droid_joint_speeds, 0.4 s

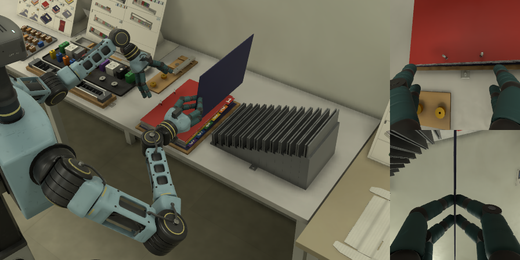R joints 38 38 -62 116 -33 -51 1, 586 -62 213, 97 25 1, -25 95 19, 0, tips 18 -6 130, 19 6 130, -19 6 131, -19 -6 130. L joints 45 27 -15 68 56 -87 16, 635 258 96, 33 -44 -84, -94 -23 -24, 112, tips 19 66 131, 19 -66 131, -19 -66 131, -19 66 131. Torso joints 674. Base. Camera -123 -1065 1211, 42 61 -67, 79 -62 -7

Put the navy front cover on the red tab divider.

[-0.26, -0.29, 0.05, -0.14, -0.43, 0.09, 0.72, 1.00, 0.000, 0.000, 0.000, 0.000, 0.000, 0.000, 0.000, 0.000, 0.000, 0.000, 0.000, 0.000, 0.00, 0.00, 0.00, 0.00, 0.00, 0.00, 0.00, 0.00, 0.000, 0.000, 0.000, 0.000, 0.000, 0.000, 0.000, 0.000, 0.000, 0.000, 0.000, 0.000, 0.001, 0.000, 0.000, 0.000]
